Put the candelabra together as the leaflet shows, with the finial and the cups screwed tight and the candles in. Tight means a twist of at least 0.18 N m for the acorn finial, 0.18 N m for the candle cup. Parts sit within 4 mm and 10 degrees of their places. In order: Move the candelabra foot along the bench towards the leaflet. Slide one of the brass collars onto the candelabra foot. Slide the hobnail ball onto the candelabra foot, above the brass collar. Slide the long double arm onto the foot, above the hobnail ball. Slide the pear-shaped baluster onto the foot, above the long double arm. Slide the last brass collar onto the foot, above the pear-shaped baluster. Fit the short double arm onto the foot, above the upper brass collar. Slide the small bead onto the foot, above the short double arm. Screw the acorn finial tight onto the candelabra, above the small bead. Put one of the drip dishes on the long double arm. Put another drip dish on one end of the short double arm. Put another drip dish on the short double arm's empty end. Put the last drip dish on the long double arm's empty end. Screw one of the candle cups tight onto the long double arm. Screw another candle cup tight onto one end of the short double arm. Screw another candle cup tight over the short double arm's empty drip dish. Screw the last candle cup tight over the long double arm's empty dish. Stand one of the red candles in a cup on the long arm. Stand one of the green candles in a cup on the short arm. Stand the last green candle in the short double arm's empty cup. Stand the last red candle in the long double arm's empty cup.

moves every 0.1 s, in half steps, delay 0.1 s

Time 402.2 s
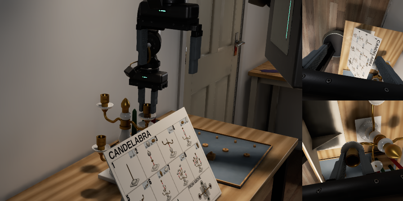C517 R498612575500600500411500546029e512503620 L507551469500600500417500555110e538467418

R503500501500600500500
R503500501500614500500
R503500501500616500500e500518514
R502500499500616500500
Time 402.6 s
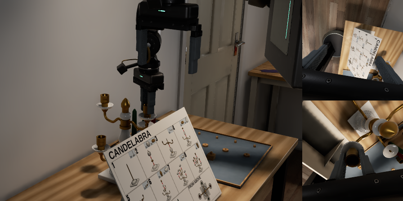C517 R498612575500600500459500591029e512506623 L507551469500600500417501555110e538467418

R502500499500616500500
R500500500500616500500
R502500499500614500500e501516512
R502500499500614500500
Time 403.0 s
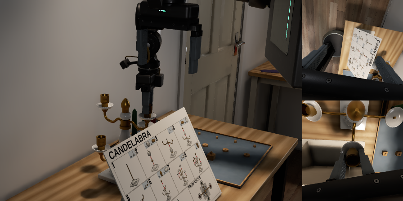C517 R498612575500600500536500593029e512510625 L507551469500600500417501555110e538467418

R502500499500592500500
R502500499500548500500
R502500499500516500500
hold
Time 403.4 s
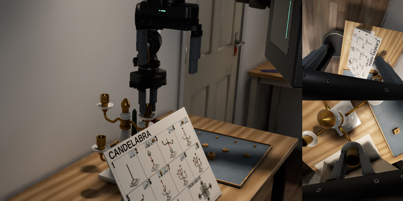C517 R498612575500600500577500564029e512513627 L507551469500600500417501555110e538467418

hold
R502500499500538500500
R502500499500578500500
R502500499500600500500
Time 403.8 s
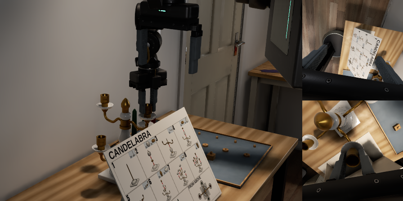C517 R498612575500600500586500551029e512514627 L507551469500600500417501555110e538467418

R502500499500602500500e501514504
R499500503500602500500
R501500502500604500500
R501500502500604500500e501512504
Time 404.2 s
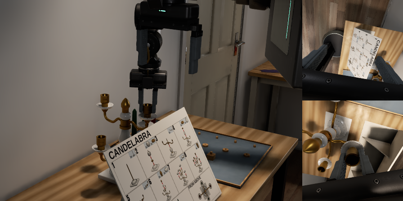C517 R498612575500600500599500485028e512517628 L507551469500600500417500555110e538467417

R501500502500600500500e499492496
R501500502500568500500
R500500500500532500500
hold
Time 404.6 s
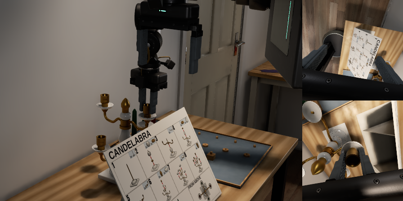C517 R498612575500600500577500436029e512517628 L507551469500600500417500555110e538468418

hold
hold
R500500500500528500500
R500500500500552500500
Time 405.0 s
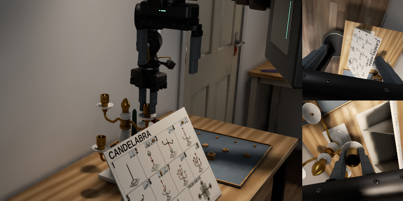C517 R498612575500600500575500434029e512517628 L507551469500600500417500555110e538468418

R500500500500546500500
hold
hold
hold
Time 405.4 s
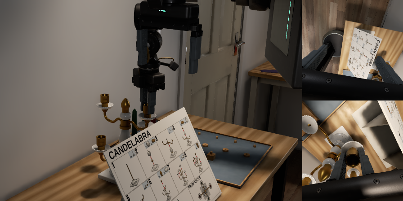C517 R498612575500600500558500418028e512519628 L507551469500600500417500555110e538468418

R503500501500546500500e499500503
R501500502500584500500
R500500500500574500500
R500500500500536500500
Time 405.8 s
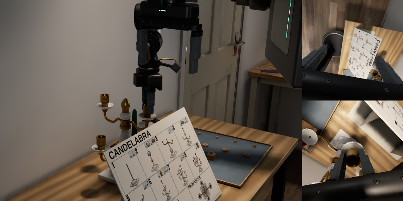C517 R498612575500600500528500404030e512519629 L507551469500600500417501555110e538467418

hold
hold
hold
R500500500500502500514
R500500500500502500512
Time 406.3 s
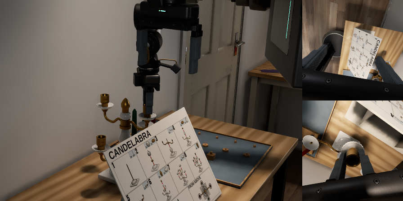C517 R498612575500600500521500402029e512520629 L507551469500600500417501555110e538467418

hold
R500500500500500500500
R501498502500478500500
R501496502500440500500
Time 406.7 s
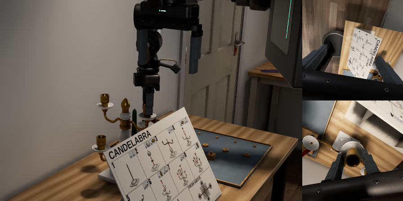C517 R498612575500600500521500402041e512520629 L507551469500600500417500555110e538467418

R502484499500430500500e499468496
R501466497500458500500e501446490
R504458502500484500500e503446498
R512468511500490500500e507462514
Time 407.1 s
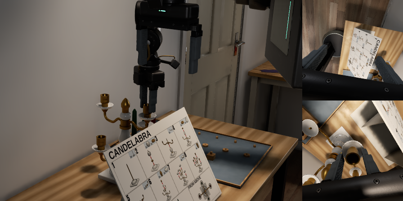C517 R498609575500600500553500415041e512514628 L507551469500600500417500555110e538468418

R524488532500480500500
R535508556500464500500
R547524582500442500505
R554538603500418500500
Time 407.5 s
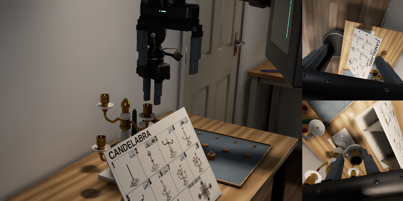C517 R502606581500600500565500424041e515510634 L507551469500600500417500555110e538467417

R555546612500404500500e548522598
R548550612500398500500e554524596
R539550609502396499500e555522586
R532552606502394499500
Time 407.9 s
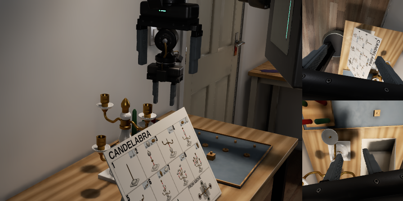C517 R512614602500600500597500475046e524514653 L507551469500600500417500555110e538468417

R524554602500396500500e568546584
R516558604500394500500
R511562608500394500500
R505566609500394500500
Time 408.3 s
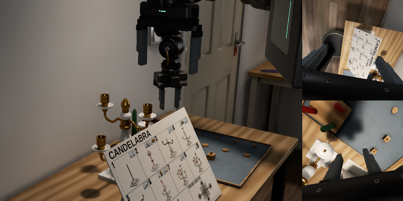C517 R517625623500600500589500546046e537522669 L507551469500600500417500555110e538468417

R499572606501396502500
R492582608501396502500e552550535
R486590598501406502500e544568523
R484596580500422500500e525574505
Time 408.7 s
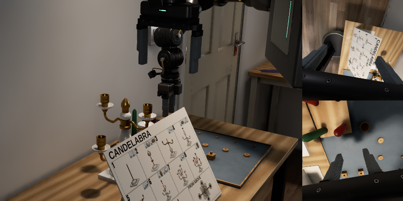C517 R517640644500600500536500593046e548529678 L507551469500600500417500555110e538467417

R486586555498444501500e503558491
R492566527499470503500
R493538507501488502500
R499516498
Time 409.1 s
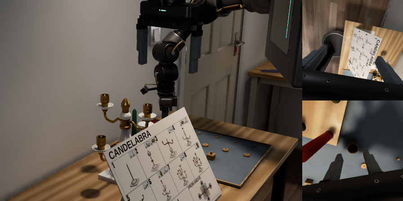C517 R515657657500600500496500600046e550541678 L507551470500600500417500555110e538467417

hold
hold
hold
R498518501
